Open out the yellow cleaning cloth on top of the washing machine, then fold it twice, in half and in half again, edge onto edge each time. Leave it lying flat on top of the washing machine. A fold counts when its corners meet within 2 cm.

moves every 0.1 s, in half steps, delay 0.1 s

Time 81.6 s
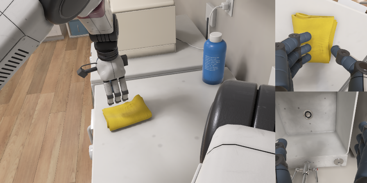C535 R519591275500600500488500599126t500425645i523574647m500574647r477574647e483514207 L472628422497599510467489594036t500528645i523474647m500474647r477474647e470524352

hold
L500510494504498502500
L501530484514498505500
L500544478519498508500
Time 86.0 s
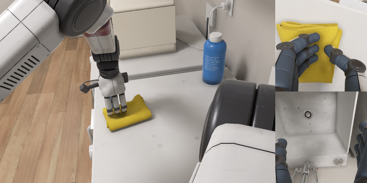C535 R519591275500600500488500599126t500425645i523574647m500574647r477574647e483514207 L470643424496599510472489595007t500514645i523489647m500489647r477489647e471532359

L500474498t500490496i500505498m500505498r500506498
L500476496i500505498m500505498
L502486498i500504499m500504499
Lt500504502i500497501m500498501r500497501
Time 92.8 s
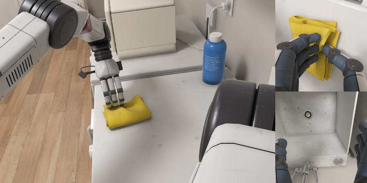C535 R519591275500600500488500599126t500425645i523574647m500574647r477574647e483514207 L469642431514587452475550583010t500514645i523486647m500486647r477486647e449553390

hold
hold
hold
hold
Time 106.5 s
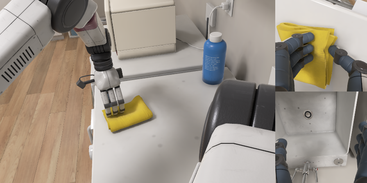C535 R519591275500600500488500599126t500425645i523574647m500574647r477574647e483514207 L468645425507598481467521592025t500522645i523480646m500479646r477480646e460537375

L502500494t500495499m500504500r500504500
L500500496t500494499i500505500m500504500r500504500
L500498498t500495500i500505500m500504500r500504500
L500490500t500496500i500505500m500504500r500504500
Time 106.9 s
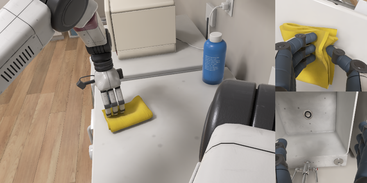C535 R519591275500600500488500599126t500425645i523574647m500574647r477574647e483514207 L468645424507598481467521592016t500517645i523485647m500483646r477484646e461536375

L500484500t500496500i500505500m500504500r500504500
L500480500t500496500i500503500m500504500r500504500
L500480500t500499500i500501500m500499500r500499500
L500486500t500495498i500503499m500502499r500501499
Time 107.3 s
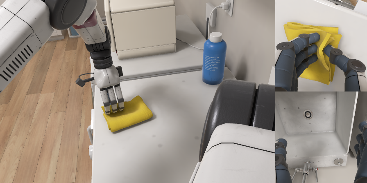C535 R519591275500600500488500599126t500425645i523574647m500574647r477574647e483514207 L468641424507598481467521592009t500513645i523489647m500487646r477488646e461534373

Lt500491496i500505498m500505498r500504498
Lt500489496i500506498r500506499
hold
Lt500492497m500506499
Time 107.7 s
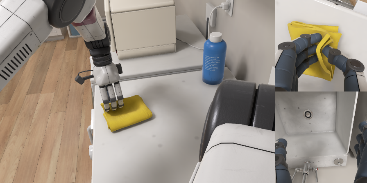C535 R519591275500600500488500599126t500425645i523574647m500574647r477574647e483514207 L468640424507598481467521592005t500510644i523493645m500487646r477491645e461534373

hold
Lt500494497
L500500502t500495498i500501500m500505499r500501500
L502504506500502500500t500496499r500499500
L505508508500504500500t500497499i500500501m500504499
L504512506500504500500t500497499
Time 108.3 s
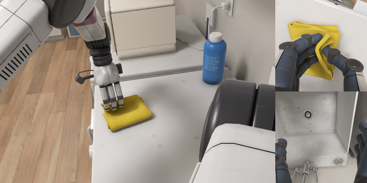C535 R519591275500600500488500599126t500425645i523574647m500574647r477574647e483514207 L469641425506598480469521593006t500510645i523493646m500487647r477491646e461535374

L502514504t500498499
L500516502m500503499
L500516500t500499500i500499500r500500501
L500510500r500499501
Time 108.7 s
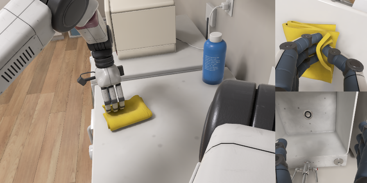C535 R519591275500600500488500599126t500425645i523574647m500574647r477574647e483514207 L469644426506598480470521593006t500511645i523493646m500487647r477491646e461538375

Lt500499500
hold
hold
L502494498t500499500
L502488498
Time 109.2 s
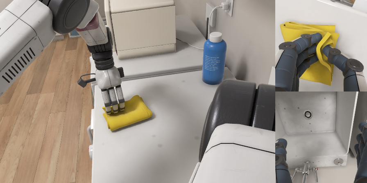C535 R519591275500600500488500599126t500425645i523574647m500574647r477574647e483514207 L469644426506598480470521593007t500511645i523492646m500487647r477490647e461537375

L500486496
L501490492e496488496
L501498492e498492496
L500506494
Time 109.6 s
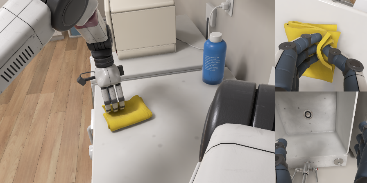C535 R519591275500600500488500599126t500425645i523574647m500574647r477574647e483514207 L469642424506598480470521593007t500511645i523492646m500487647r477490647e461535374

L500506498
hold
hold
hold
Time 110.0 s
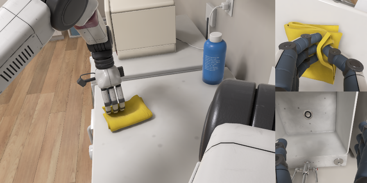C535 R519591275500600500488500599126t500425645i523574647m500574647r477574647e483514207 L469643424506598480470521593007t500511645i523492646m500487647r477490647e461536374

L500500502506500502500t500501500i500498500m500501500r500498500
L500500504512500505500t500508500i500491501m500494500r500492500
L500500504514500505500t500515500i500483500m500488500r500485500
L498500504512500503500t500516500i500483500m500486500r500484500
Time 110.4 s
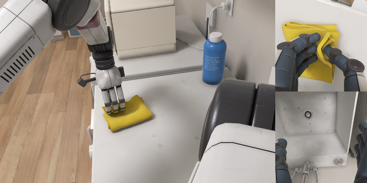C535 R519591275500600500488500599126t500425645i523574647m500574647r477574647e483514207 L469643425504599487469514594017t500517645i523484647m500482647r477483647e463535371

L498498506508500503500r500489500
L498498506506500502500
L498500506506500502500i500497500
L498500506506500502500
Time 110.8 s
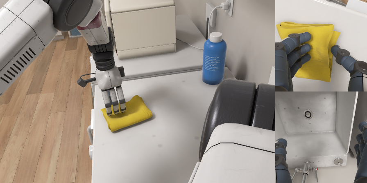C535 R519591275500600500488500599126t500425645i523574647m500574647r477574647e483514207 L468643426502600493469508595039t500529646i523473647m500472647r477472647e465534369

L498500506
L500498504504500500500
L500492504
L500482502
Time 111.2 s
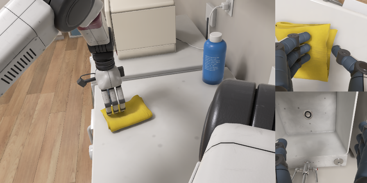C535 R519591275500600500488500599126t500425645i523574647m500574647r477574647e483514207 L468642427502600495469505595039t500529645i523472647m500472647r477472647e465534368

L500472500e493480491
L500464500
L500454502
L500452502
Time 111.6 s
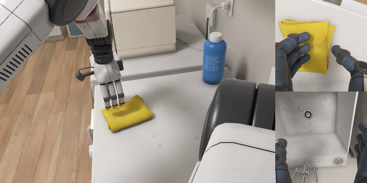C535 R519591275500600500488500599126t500425645i523574647m500574647r477574647e483514207 L468633427502600495469505595039t500529645i523472647m500472647r477472647e464529366

L502462502
L500474502
L500486502
hold
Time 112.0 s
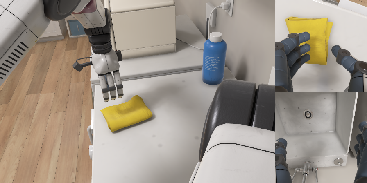C535 R519591275500600500488500599126t500425645i523574647m500574647r477574647e483514207 L468628428502600495469505595039t500529645i523472647m500472647r477472647e463527364

hold
hold
L511510515502500500500
L524520530504498502500
L535530541504498502500
